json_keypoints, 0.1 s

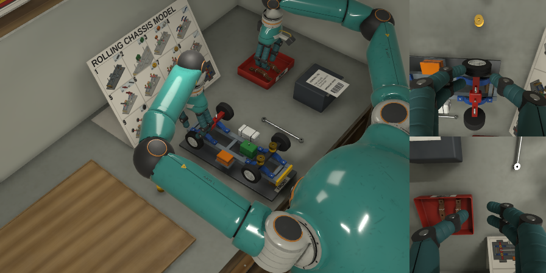R 546 -329 141, -1 0 -100, -8 100 0, 27, tips 0 -23 145, 12 21 147, -12 22 147. L 526 32 135, 0 0 -100, 100 8 0, 35, tips 0 27 145, 12 -25 147, -12 -25 147. Base. Camera -257 808 1315, 46 -49 -74, -73 -68 -1
{"right": {"points": [546.9, -329.0, 260.6, 548.1, -352.4, 140.6, 544.4, -305.6, 140.6], "thumb": [0.0, -22.6, 145.4], "index": [11.5, 21.4, 146.7], "middle": [-11.5, 21.5, 146.5]}, "left": {"points": [525.9, 31.8, 255.3, 553.6, 33.8, 135.4, 498.7, 29.4, 135.3], "thumb": [0.0, 26.8, 145.3], "index": [11.5, -25.3, 146.6], "middle": [-11.5, -25.4, 146.5]}, "base": [0.0, 0.0, 0.000]}

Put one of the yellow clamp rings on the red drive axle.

{"right": {"points": [546.9, -329.4, 261.7, 548.3, -352.8, 141.7, 544.5, -305.8, 141.8], "thumb": [0.0, -22.0, 145.4], "index": [11.5, 21.6, 146.7], "middle": [-11.5, 21.6, 146.5]}, "left": {"points": [523.4, 74.0, 256.3, 550.6, 76.1, 136.3, 496.0, 71.8, 136.4], "thumb": [0.0, 26.9, 145.3], "index": [11.5, -24.9, 146.5], "middle": [-11.5, -25.6, 146.5]}, "base": [-0.1, 0.0, 0.000]}
